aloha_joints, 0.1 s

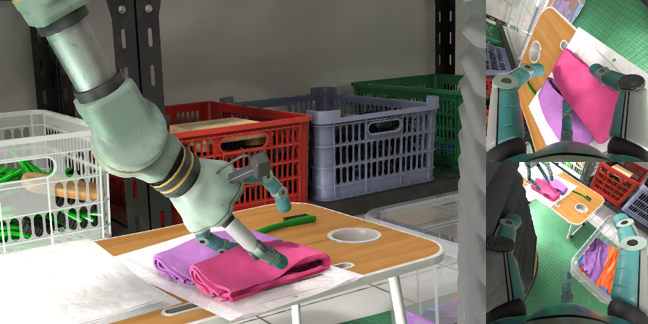R joints 10 43 -42 115 95 -48 67, 356 -53 457, 18 87 -46, 91 -32 -25, 142, tips 0 -82 147, 71 41 147, -71 41 147. L joints 13 73 -82 90 43 27 57, 308 390 318, 58 -50 -64, -80 -50 -34, 79, tips 0 47 147, 41 -24 147, -41 -24 147. Torso joints 30. Camera -608 178 594, 95 24 -19, 24 -97 -5
[0.224, 1.276, -1.437, 1.567, 0.749, 0.477, 1.003, 0.56, 0.000, 0.047, 0.147, 0.041, -0.024, 0.147, -0.041, -0.024, 0.147, 0.171, 0.744, -0.726, 2.006, 1.664, -0.846, 1.164, 1.00, 0.000, -0.082, 0.147, 0.071, 0.041, 0.147, -0.071, 0.041, 0.147, 0.030]

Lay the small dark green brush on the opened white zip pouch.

[0.310, 1.346, -1.440, 1.655, 0.741, 0.389, 1.113, 0.50, 0.000, 0.044, 0.146, 0.037, -0.021, 0.146, -0.037, -0.022, 0.146, 0.171, 0.744, -0.727, 2.006, 1.663, -0.846, 1.164, 1.00, 0.000, -0.082, 0.147, 0.071, 0.041, 0.147, -0.071, 0.041, 0.147, 0.030]
